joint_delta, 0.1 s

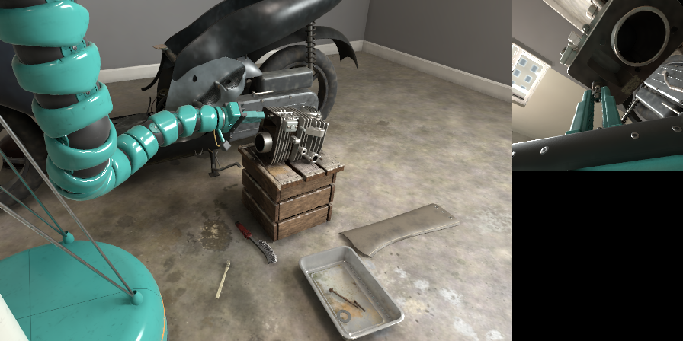R joints 6 1 -19 25 -91 -12 1, 680 -284 436, 75 -64 -18, 32 58 -75, 13. Torso joints 229. Camera -267 -632 884, 79 30 -54, 35 -94 0

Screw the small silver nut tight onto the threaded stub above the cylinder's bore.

R516501493499515505476488
